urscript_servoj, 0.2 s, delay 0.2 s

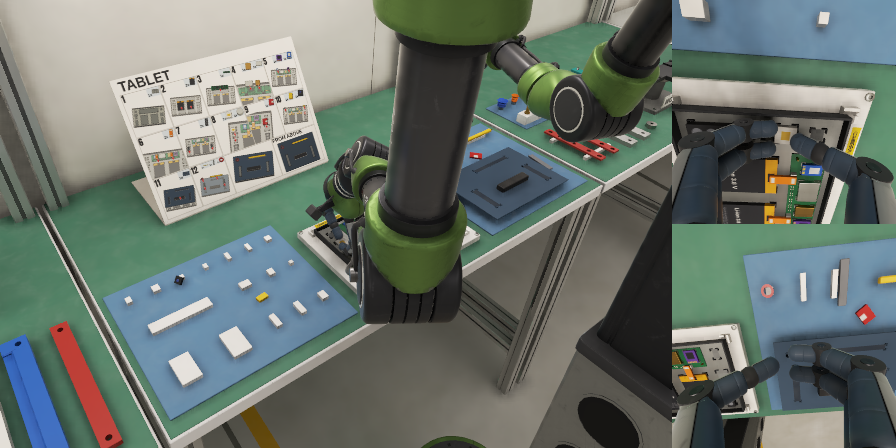R joints 21 11 84 39 -106 76, 504 -310 103, 0 0 -100, 0 -100 0, 8, tips 0 -13 129, 12 12 131, -12 12 131. L joints -35 -4 86 -27 -50 -135, 439 21 19, 1 0 -100, 100 -3 1, 12, tips 0 15 129, 12 -15 131, -12 -15 131. Torso joints 814. Base. Camera -180 516 722, 61 -47 -64, -60 -80 2
servoj([0.3595, 0.1850, 1.4578, 0.6744, -1.8511, 1.3352]) # right
rq_move(238) # right
set_thumb([0.000, -0.013, 0.129]) # right
set_index([0.012, 0.012, 0.131]) # right
set_middle([-0.012, 0.012, 0.131]) # right
servoj([-0.6054, -0.0693, 1.5068, -0.4795, -0.8759, -2.3594]) # left
rq_move(230) # left
set_thumb([0.000, 0.015, 0.129]) # left
set_index([0.012, -0.015, 0.131]) # left
set_middle([-0.012, -0.015, 0.131]) # left
set_torso([0.814])
set_base([0.000, 0.000, 0.0000])

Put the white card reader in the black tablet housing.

rq_move(239) # right
set_index([0.012, 0.013, 0.131]) # right
servoj([-0.5671, -0.1112, 1.6294, -0.4697, -0.9623, -2.3706]) # left
rq_move(220) # left
set_thumb([0.000, 0.018, 0.129]) # left
set_index([0.012, -0.016, 0.131]) # left
set_middle([-0.012, -0.018, 0.131]) # left
set_base([0.000, 0.000, -0.0001])
